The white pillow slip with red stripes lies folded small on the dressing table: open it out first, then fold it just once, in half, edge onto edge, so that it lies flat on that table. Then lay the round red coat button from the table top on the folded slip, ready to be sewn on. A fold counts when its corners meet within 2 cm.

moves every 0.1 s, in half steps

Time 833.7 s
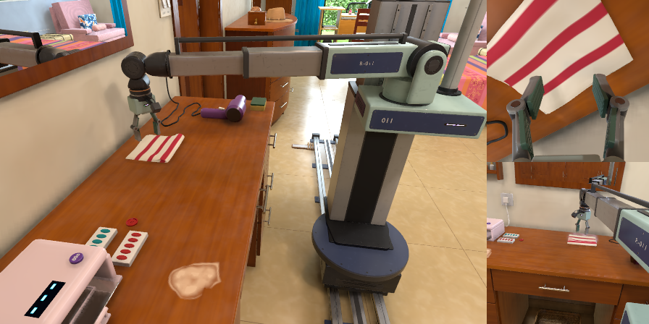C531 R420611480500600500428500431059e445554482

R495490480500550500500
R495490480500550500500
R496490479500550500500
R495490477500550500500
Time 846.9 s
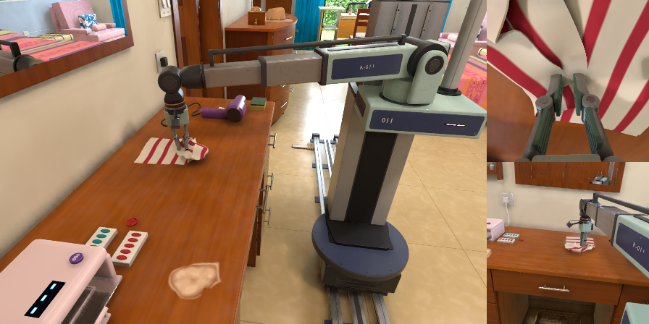C531 R449621479505600501402505479013e471563481

hold
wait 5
R500504500500500500514
R504504502
R511504503499500503527
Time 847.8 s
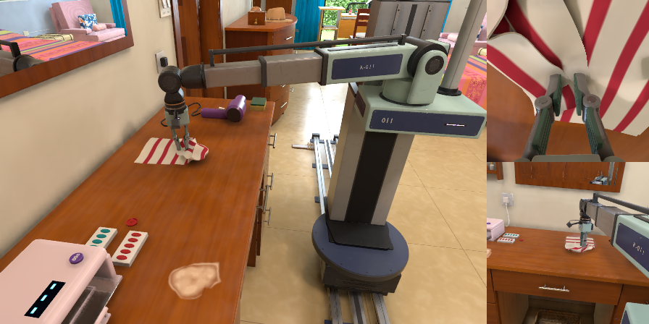C531 R449621479505600501402505479021e471563481

R516504504499500505500
R519506505499500505522
R521506504
R521506504499500503515
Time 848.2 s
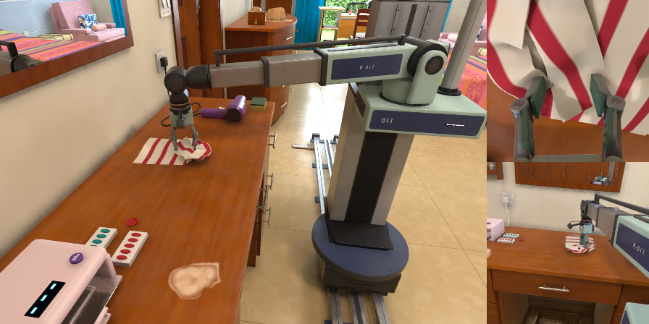C531 R452622480502600500402502479057e475563482

R521504504
R521506504500500500514
R521508504500500500500
R521512504500500500515
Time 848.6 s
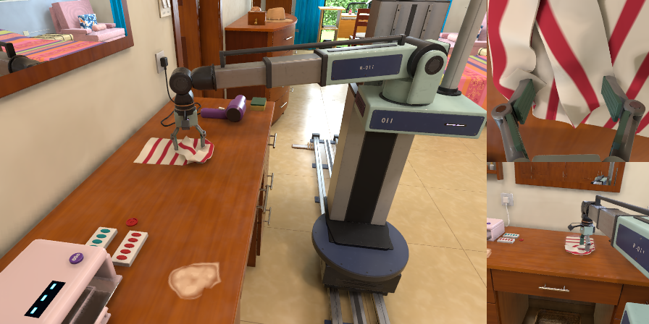C531 R455623480502600500402502479082e478564482

R521516504
R519518505
R516516504
hold
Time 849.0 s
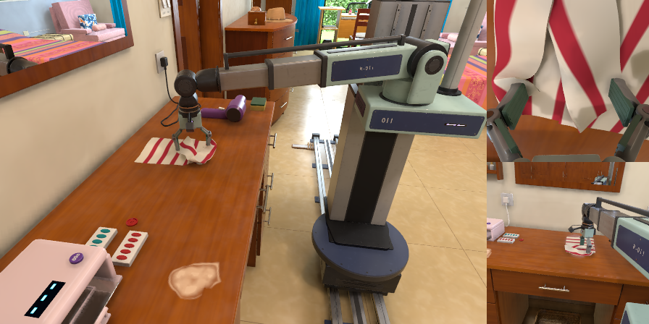C531 R458625481501600500402501479093e482566483

R508508502500500500497
R504508500500500500508
R503508501
hold
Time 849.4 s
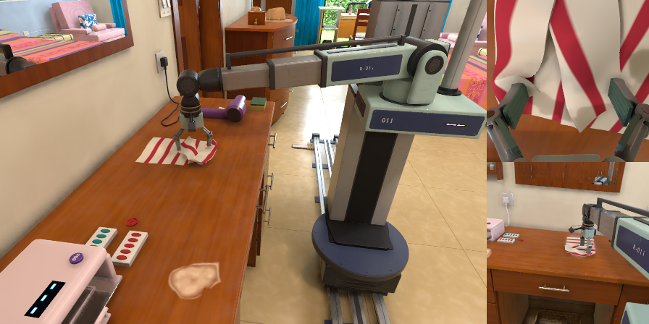C531 R458625481500600500402500479092e483566483

R500508500501500497490
R500508500501500497509
R500508500501500497490
hold
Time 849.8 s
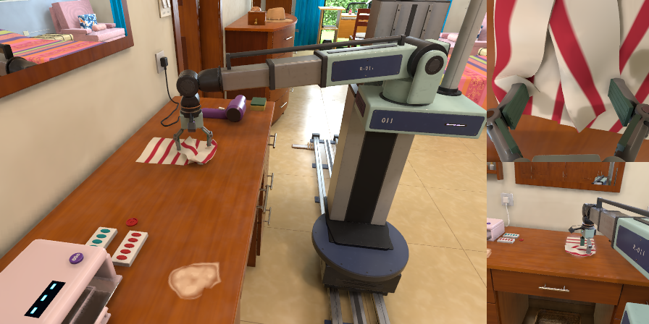C531 R458625481500600500402500479092e483566483

hold
R502508499501500497510
R500514500501500497508
hold
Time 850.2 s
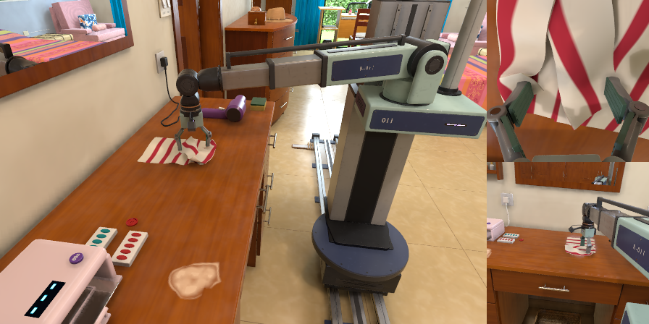C531 R459625481500600500402500479089e483566483

hold
R500490500499500498497
R500470500499500498494
R505436501
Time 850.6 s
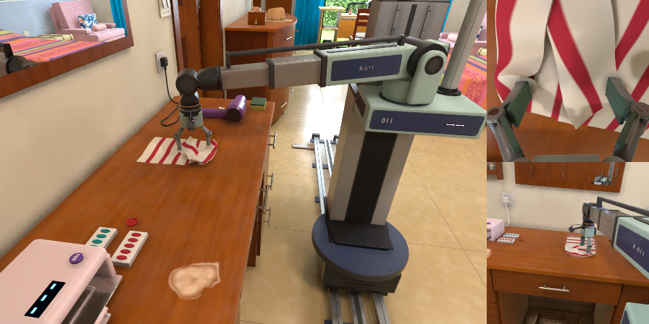C531 R459623481501600500402501479087e483565483

R514406503500500500490
R533394508500500500464
R552398513500500500460
R562412514500500500467
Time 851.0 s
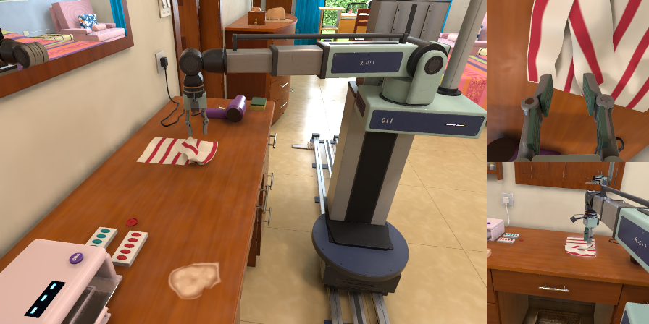C531 R464607482501600500402501479032e487552484

R562426514501500502482
R548448510
R533466508
R518482506
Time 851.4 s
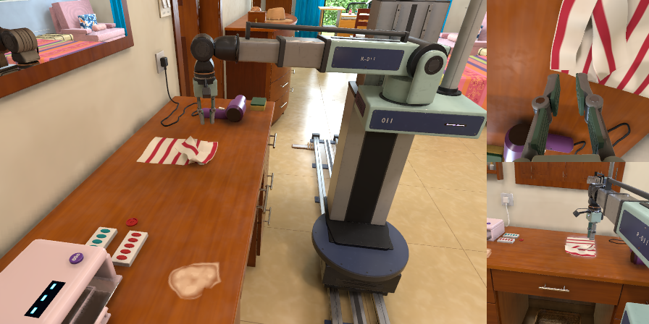C531 R471599484500600500402500479020e496544486

R508492502
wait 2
R500500500
hold
R497506502499504498500
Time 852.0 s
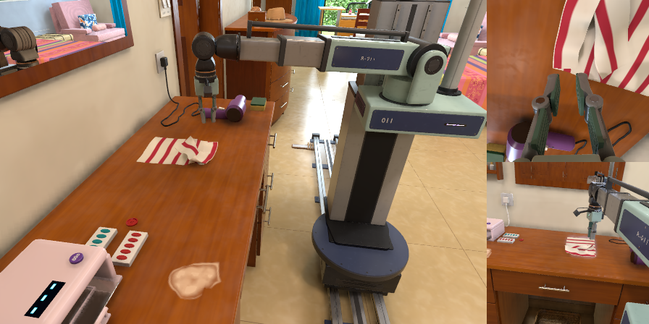C531 R472598484500600500402500479020e497543486

R493516504499510498500
R486536508498520497496
R479556512500530496500
R474570516500536493494
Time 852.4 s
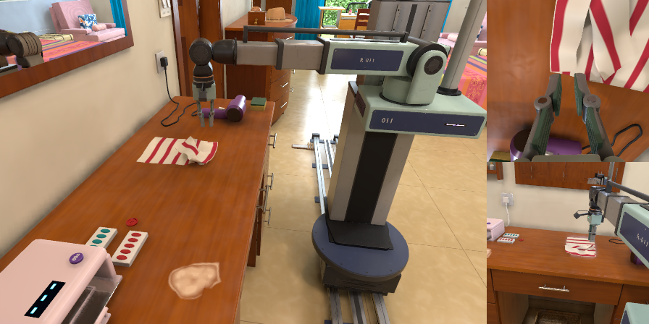C531 R470604486502600500400502490014e494547487

R474576516500538493500
R479576512501532495500
R486576508
R493568504
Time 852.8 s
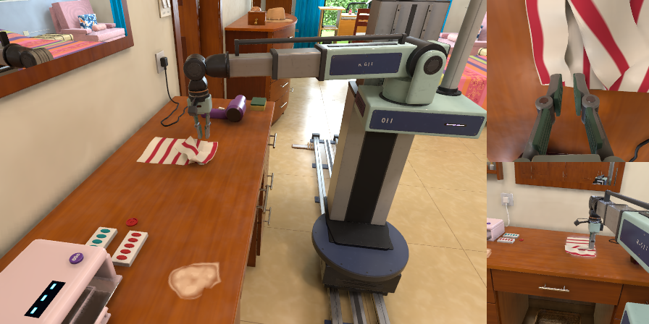C531 R467616487505600500400505506013e489557489

R497554502500504500500
R498536501
hold
hold
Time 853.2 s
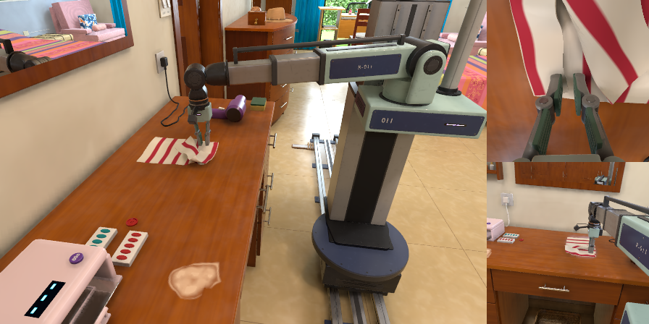C531 R466622488505600500400505508013e488563489

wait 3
R500502500
hold
R500504500
R503504498500500500514
R511504498501500502500
R515504498499500503527
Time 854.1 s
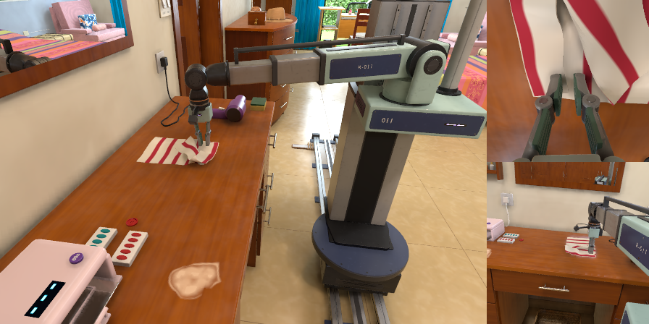C531 R467622488504600500400504508019e489563489

R520504498500500504500
R520506498499500503525
R522506498501500502500
R522506498501500502515
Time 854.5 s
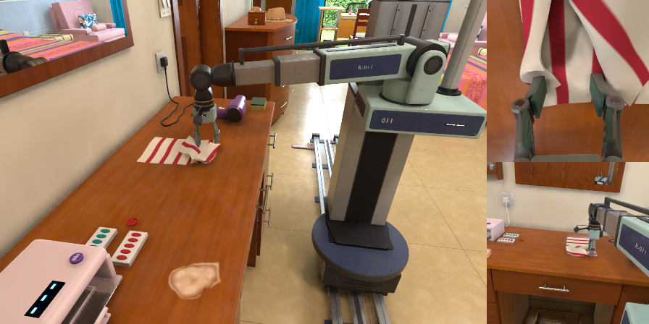C531 R470622487503600500400503508056e493564489

R522506498
R522508498499500503516
R522510498
R522514498500500500515
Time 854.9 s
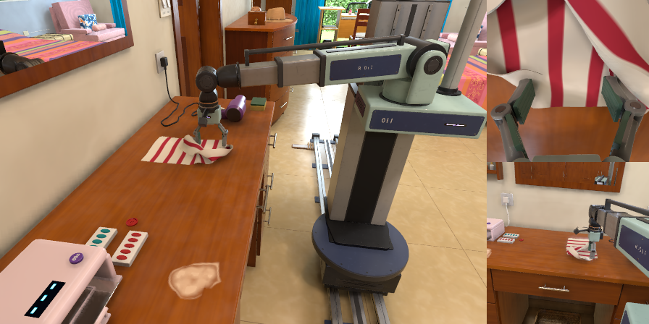C531 R474624487501600500400501508083e497564489

R520516498500500500500
R518516499
hold
hold
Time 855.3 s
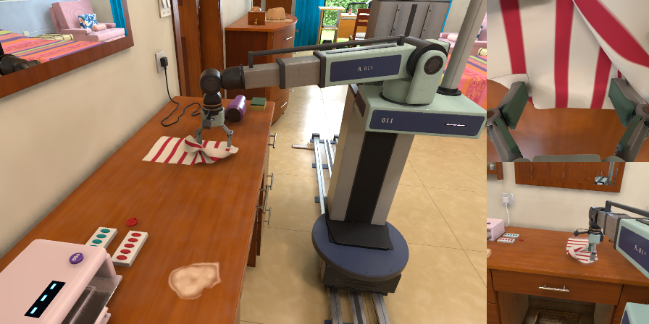C531 R476625487501600500400501508093e500566489

hold
hold
hold
hold
R500490500
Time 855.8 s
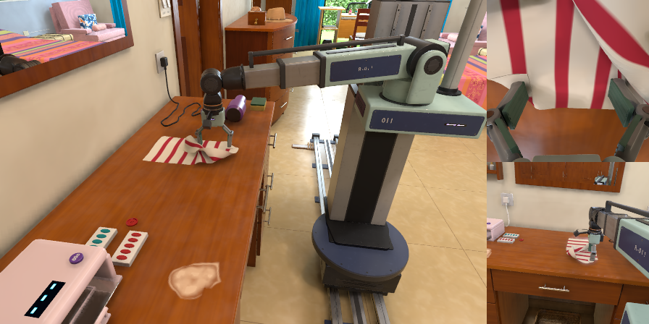C531 R476625487501600500400501508093e501566489

R500470500
R495436499
R485410495500502500490
R462406488500514500490
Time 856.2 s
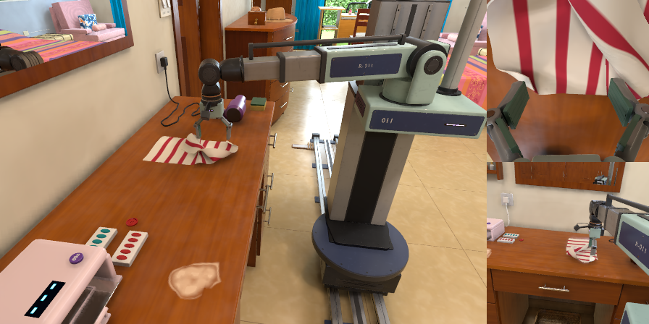C531 R475616486501600500400501508092e500560489

R437418482500526500474
R414432475500536500500
R403440472501538502481
R409448473501536502500
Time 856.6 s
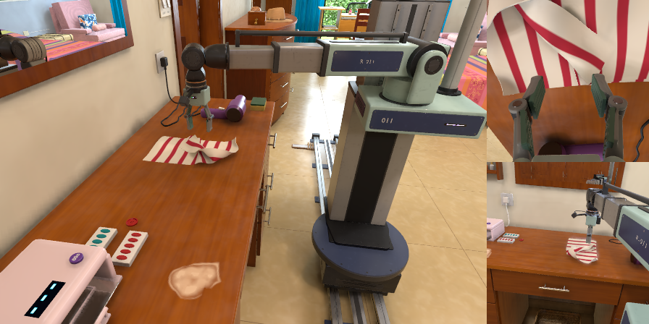C531 R462605483501600500403501526057e489549485

R421454478501532502500
R440466482500524500500
R459478487500516500500
R477488493
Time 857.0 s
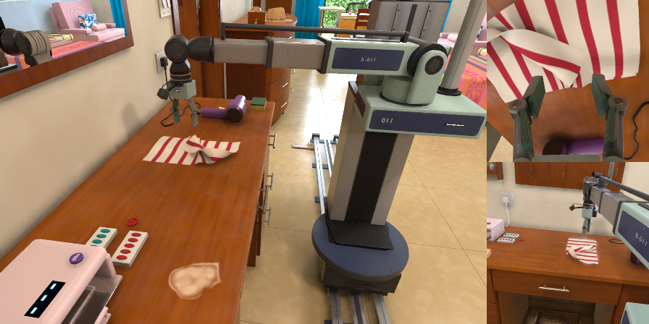C531 R453599480501600500408500538057e478544482

R491494496498504501497
hold
hold
hold
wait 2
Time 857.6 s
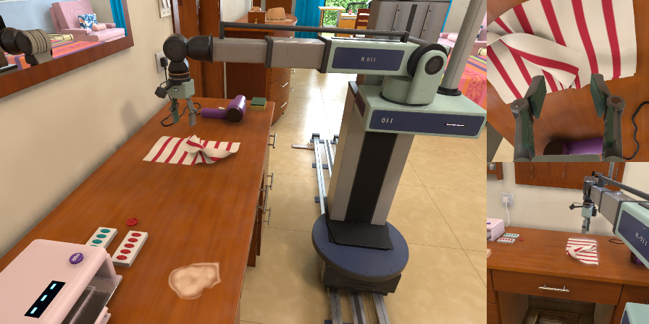C531 R452599479500600499408500539054e477543482

R504518500500504500500
R511538498500508500504
R520570495502516499500
R525592494500520500500
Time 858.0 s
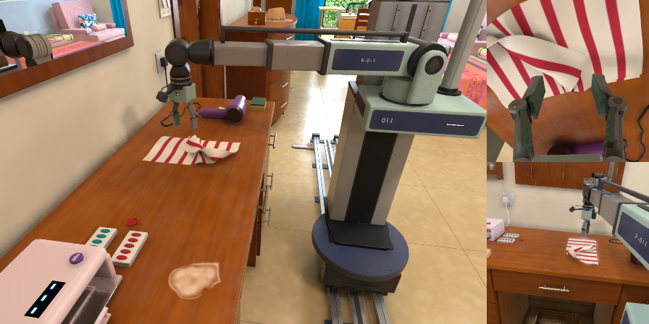C531 R454603479500600500410500543058e478547482

R525600494500518500500
R519592496500512500500
R511572498
R504550500
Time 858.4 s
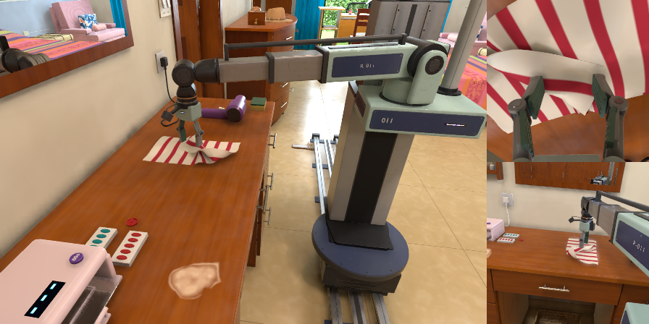C531 R457618478500600500413500550058e482560481

R503528501
R500514500
R500506500
hold
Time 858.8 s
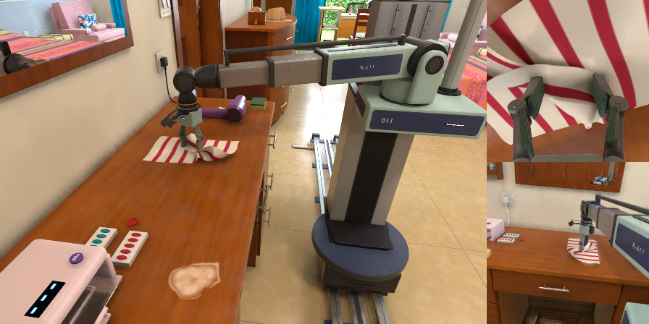C531 R457622478500600500413500550058e482563481

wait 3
R500502500
R500504500500500500490
R500506500
R500508500500498500490
R500508500501500502490
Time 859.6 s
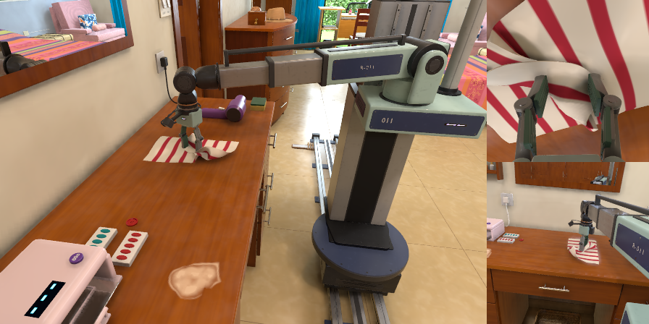C531 R457622478500600500413500550048e482563481

R500508500500500500490
R498510501500500500490
R498508501500500500490
R498510501500500500490
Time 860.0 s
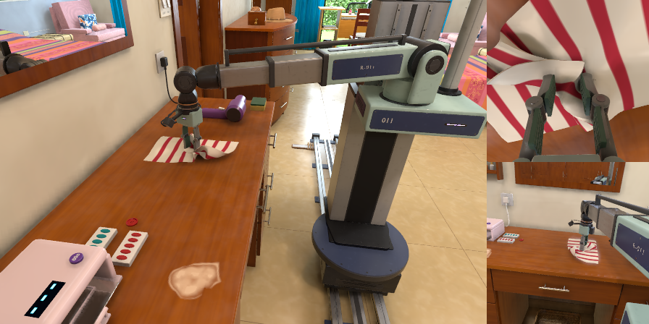C531 R457622478500600499413501550030e482563482

R498508501503502501490
R498508501503500501490
R498508501503498501490
R498508501500498500493
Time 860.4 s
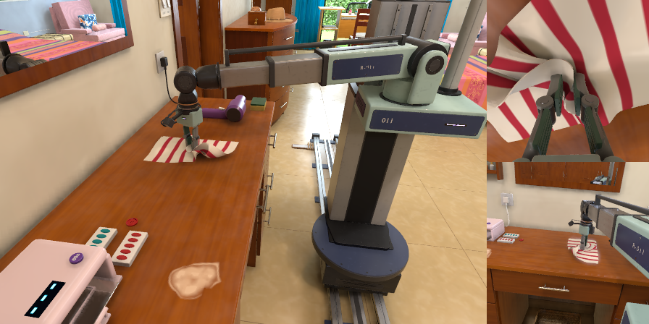C531 R457622478500600500413500550012e482563481

R498508501500502500494
R498508501500502500500
R498508501500500500500
hold
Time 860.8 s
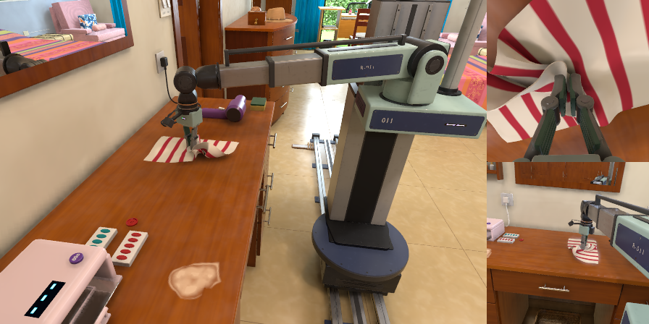C531 R457622478500600500413500550004e482563481

hold
hold
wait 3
R501496497502492499500
R503482493502484499500
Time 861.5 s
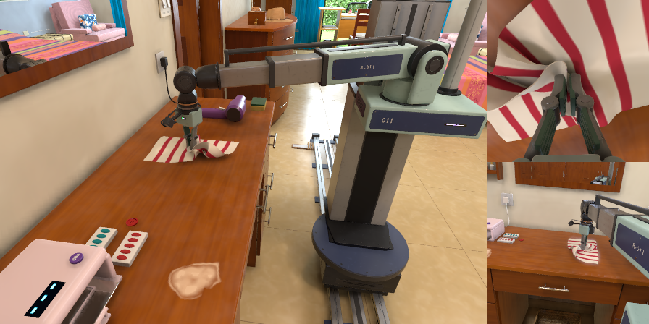C531 R457621478500600500412500548003e482563481

R506466487500476500500
R507452484500472500495
R505456485500474500500
R503466489500480500500
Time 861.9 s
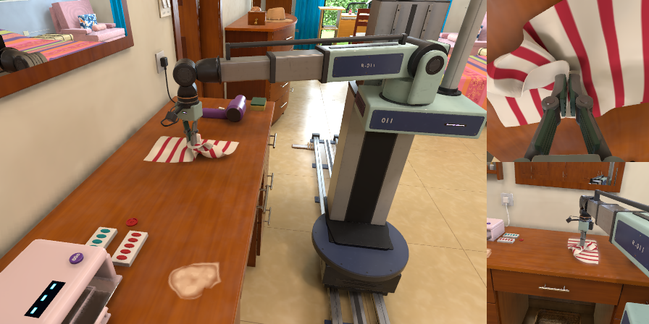C531 R458615476500600500406500535003e483558479

R503480493
hold
hold
hold
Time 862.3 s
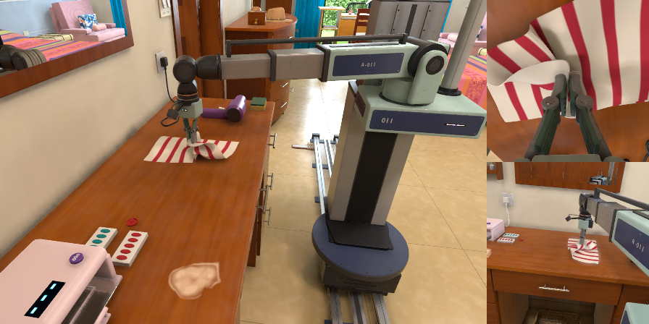C531 R458613475500600500405500532003e483556479

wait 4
R501496495500492500500
R504490488500482500500
R508482479500470500500
R512476469500460500500
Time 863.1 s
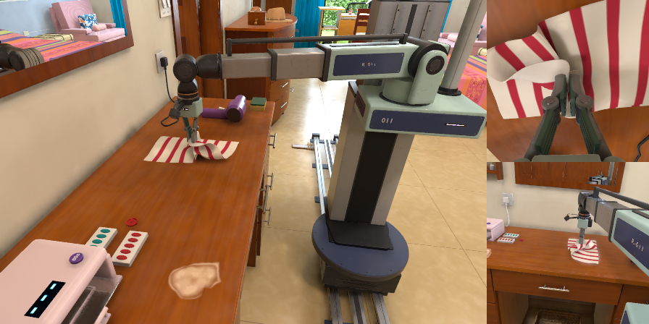C531 R459611473500600500403500523003e483555478

R514472466500454500500
R515472463500450500500
R515472463500450500500
R516474460500448500500
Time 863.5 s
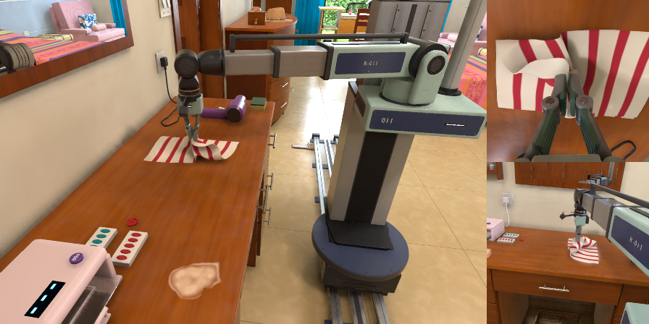C531 R461607468500600500400500496003e486551473

R516476457500448500500
R516478457500448500500
R515482458500450500500
R516486460500450500500
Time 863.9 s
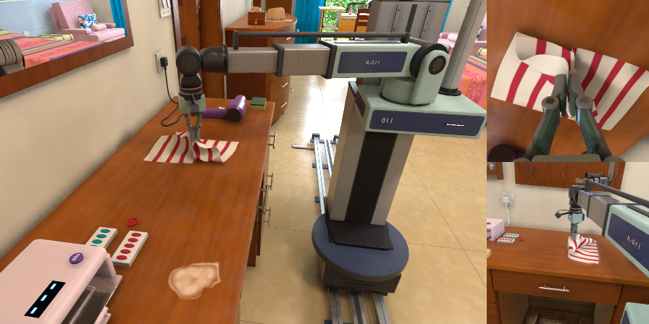C531 R464603461500600500405500468003e488548467

R513488464500450500500
R514490466500450500500
R513492464500448500500
R515494463500448500500
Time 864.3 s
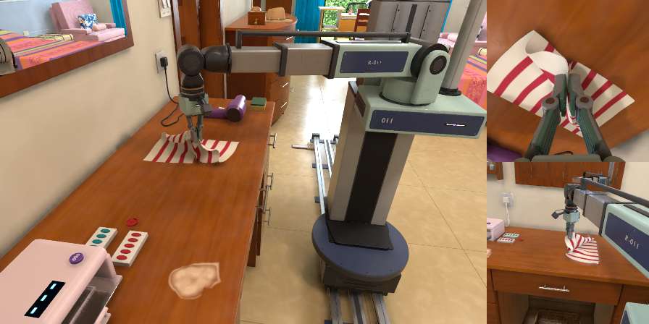C531 R466602455500600500417500444003e490546462

R515496463499448498500
R516498460499450498500
R514500461498450501500
R515500463498450501500
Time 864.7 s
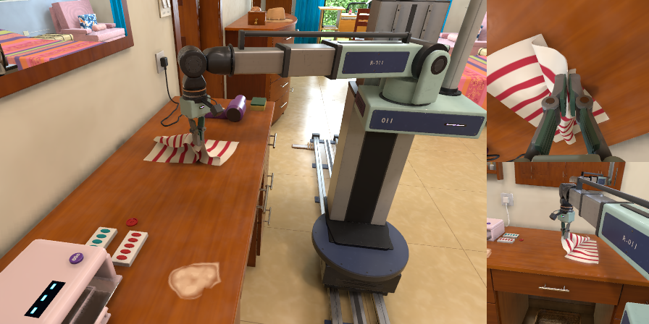C531 R468602450500600500433500425003e492546457

R515502463498450501500
R515504463500448500500
R516508460500448500500
R516510457500448500500
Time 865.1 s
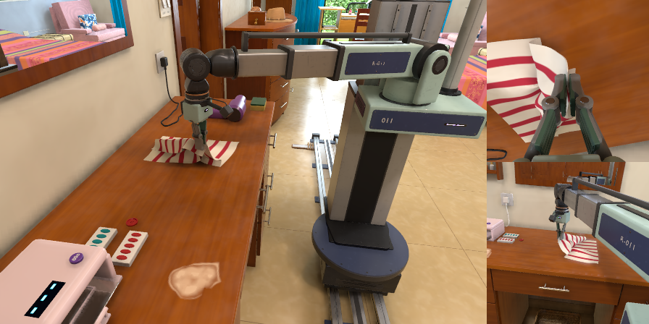C531 R471602443500600500460500408003e494546452

R519514454500450500500
R519518451500450500500
R519522451500450500500
R518524449500450500500
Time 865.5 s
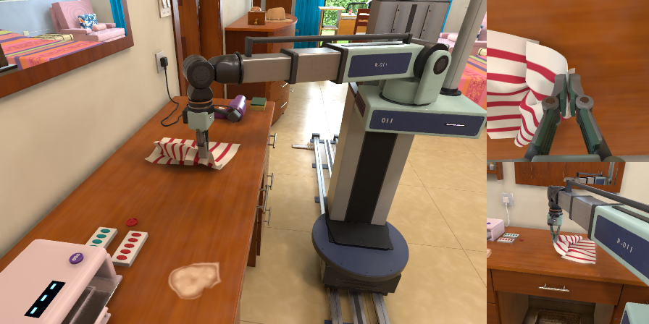C531 R474605436500600500486500401003e497548446

R519526451500450500500
R519528454500450500500
R519530454500452500500
R518534452499458498500
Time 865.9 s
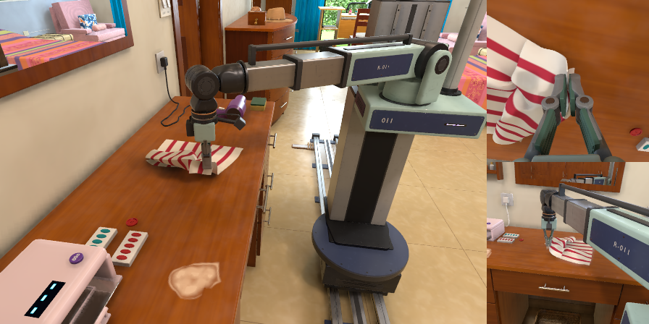C531 R477610428500600500513500401003e500552439

R521542445499466498500
R523550442499472498500
R521546450498480501500
R517538462498486501500
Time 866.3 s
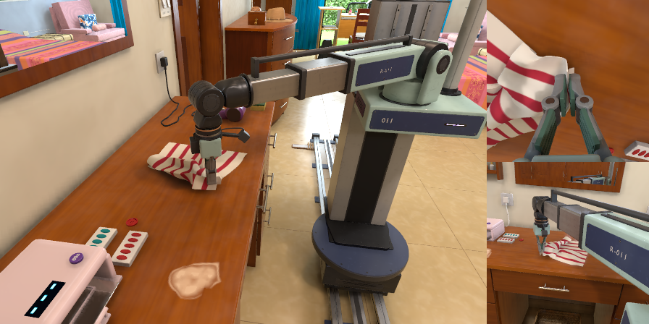C531 R480617420500600500528500404003e502558432

R508522479
R503510489500496500500
hold
hold
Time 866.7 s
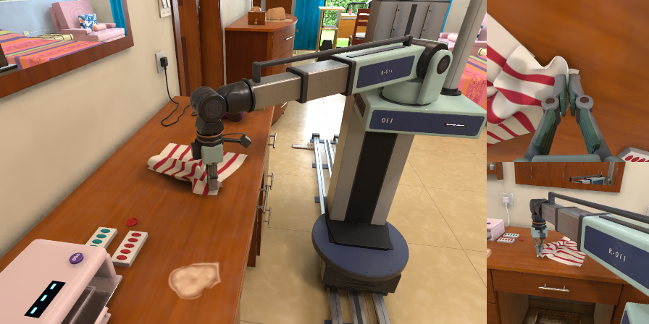C531 R481619418500600500530500405003e503561429

hold
R500500500500498500540
R500500500500498500540
R500500500500498500540
R500496500500500500540
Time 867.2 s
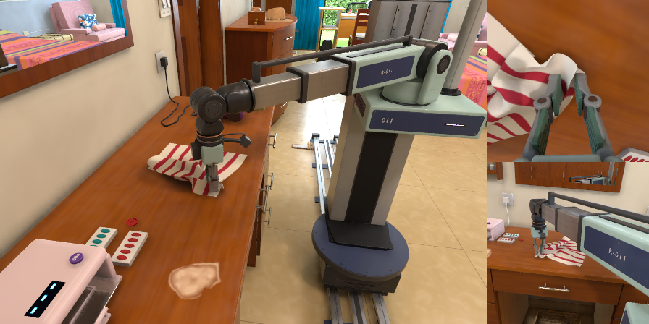C531 R481619418500600500531500405028e503561429

R500480500500502500533
R501458502500502500513
R499440510500504500500
R497432518500508500500
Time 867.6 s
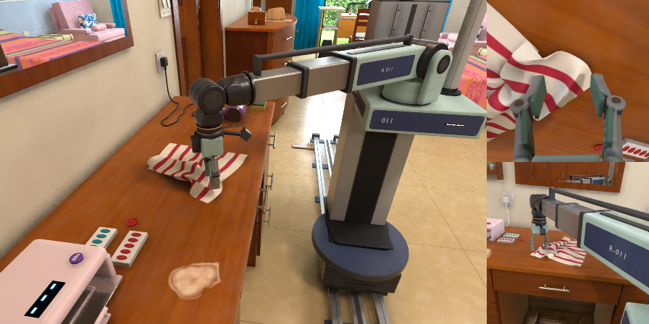C531 R481612418500600500529500404054e503556430

R494446525500522500500
R495464526500534500500
R494480532500544500500
R491486536500550500503
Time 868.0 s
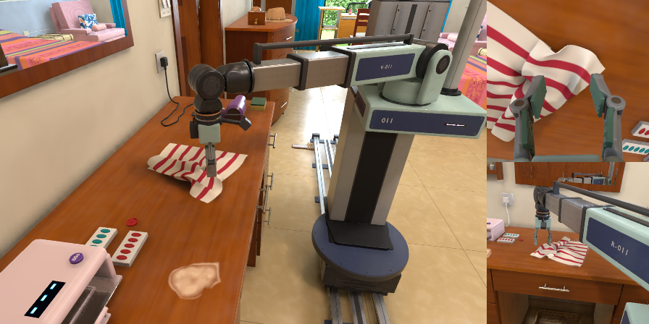C531 R480606423500600500512500401054e503550433

R490488541500552500500
R491488543500552500504
R490490546500552500500
R490488546500552500500
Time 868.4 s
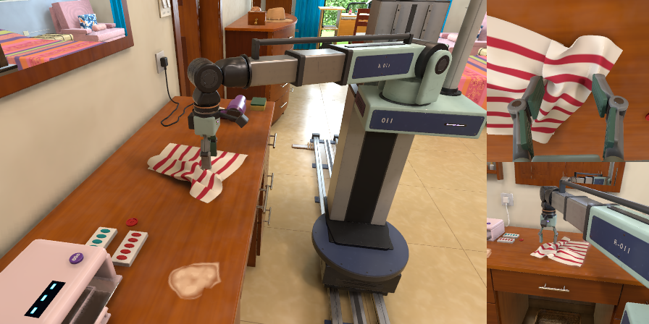C531 R478605430500600500483500401058e502549439

R490490546500552500500
R489488544500552500503
R490490546502552499500
R489488544502552499500
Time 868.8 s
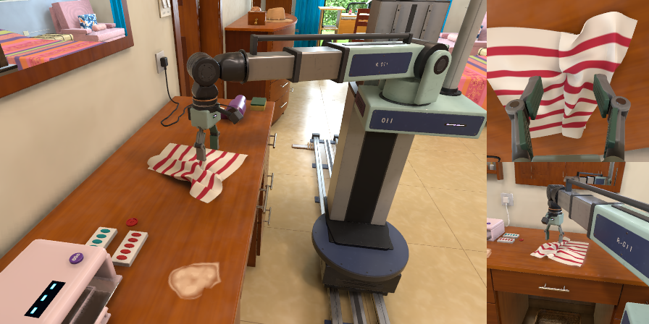C531 R477603437500600500456500410061e500547445

R490490546502552499500
R490488546500552500500
R490488546500552500500
R489488544500552500503
